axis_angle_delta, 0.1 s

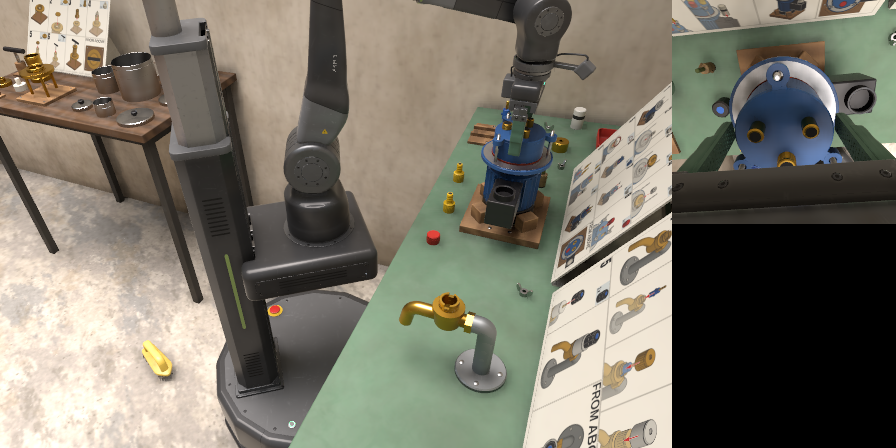R 452 -139 961, 0 0 -100, -60 -80 0, 107. Base. Camera -49 -948 1459, 12 78 -61, 98 -20 -6

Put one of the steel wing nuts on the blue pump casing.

position: -0.1 0.0 3.0
base: 0.0 0.0 0.0
